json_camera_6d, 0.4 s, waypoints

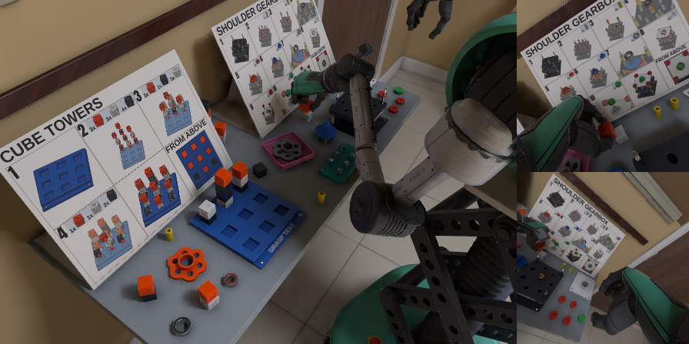R 410 -357 1043, -8 65 75, -74 -54 39, 40, tips 15 19 124, 21 74 125, 4 74 125, -12 75 122, -27 77 109. L 125 -181 1101, -4 53 85, 83 50 -27, 11, tips 15 -27 125, 16 -61 126, 7 -43 69, -10 -40 61, -21 -40 56. Camera 1519, 1 -70 -71
{"right": {"position": [0.410, -0.357, 1.043], "rotation": [-0.665, 0.529, -0.528, -0.743, -0.543, 0.392], "gripper": 0.040, "thumb": [0.015, 0.019, 0.124], "index": [0.021, 0.074, 0.125], "middle": [0.004, 0.074, 0.125], "ring": [-0.012, 0.075, 0.122], "little": [-0.027, 0.077, 0.109]}, "left": {"position": [0.125, -0.181, 1.101], "rotation": [0.563, -0.691, 0.454, 0.826, 0.497, -0.267], "gripper": 0.011, "thumb": [0.015, -0.027, 0.125], "index": [0.016, -0.061, 0.126], "middle": [0.007, -0.043, 0.069], "ring": [-0.010, -0.040, 0.061], "little": [-0.021, -0.040, 0.056]}}

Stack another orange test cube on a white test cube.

{"right": {"position": [0.410, -0.357, 1.042], "rotation": [-0.665, 0.529, -0.527, -0.743, -0.543, 0.392], "gripper": 0.040, "thumb": [0.015, 0.019, 0.124], "index": [0.021, 0.075, 0.125], "middle": [0.004, 0.075, 0.124], "ring": [-0.012, 0.075, 0.122], "little": [-0.027, 0.078, 0.109]}, "left": {"position": [0.074, -0.145, 1.024], "rotation": [0.561, -0.695, 0.450, 0.827, 0.492, -0.272], "gripper": 0.000, "thumb": [0.016, -0.042, 0.121], "index": [0.018, -0.046, 0.121], "middle": [0.007, -0.043, 0.065], "ring": [-0.010, -0.042, 0.058], "little": [-0.021, -0.041, 0.053]}}
